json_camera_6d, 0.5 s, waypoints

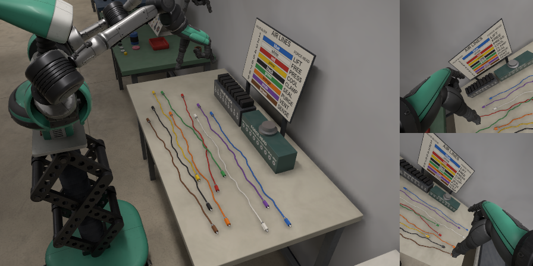R -11 -217 1010, 0 79 61, 93 -23 29, 72, tips 15 -12 123, 16 105 124, 6 44 74, -10 40 66, -21 39 60. L -12 -491 1313, 1 79 61, -93 23 -29, 72, tips 15 12 123, 15 -106 124, 6 -44 74, -10 -40 66, -21 -39 59. Base. Camera 982, 0 -79 -61
{"right": {"position": [-0.011, -0.217, 1.010], "rotation": [-0.367, -0.566, 0.738, 0.930, -0.227, 0.289], "gripper": 0.072, "thumb": [0.015, -0.012, 0.123], "index": [0.016, 0.105, 0.124], "middle": [0.006, 0.044, 0.074], "ring": [-0.010, 0.040, 0.066], "little": [-0.021, 0.039, 0.060]}, "left": {"position": [-0.012, -0.491, 1.313], "rotation": [0.366, 0.563, -0.741, -0.930, 0.228, -0.287], "gripper": 0.072, "thumb": [0.015, 0.012, 0.123], "index": [0.015, -0.106, 0.124], "middle": [0.006, -0.044, 0.074], "ring": [-0.010, -0.040, 0.066], "little": [-0.021, -0.039, 0.059]}, "base": [0.000, 0.000, 0.000]}

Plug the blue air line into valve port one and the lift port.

{"right": {"position": [-0.011, -0.218, 1.010], "rotation": [-0.367, -0.566, 0.738, 0.930, -0.226, 0.289], "gripper": 0.072, "thumb": [0.015, -0.012, 0.123], "index": [0.016, 0.106, 0.124], "middle": [0.006, 0.044, 0.074], "ring": [-0.010, 0.040, 0.066], "little": [-0.021, 0.039, 0.060]}, "left": {"position": [-0.011, -0.492, 1.314], "rotation": [0.367, 0.565, -0.739, -0.930, 0.226, -0.289], "gripper": 0.072, "thumb": [0.015, 0.012, 0.123], "index": [0.016, -0.106, 0.124], "middle": [0.006, -0.044, 0.074], "ring": [-0.010, -0.040, 0.066], "little": [-0.022, -0.038, 0.060]}, "base": [0.082, -0.002, -0.011]}
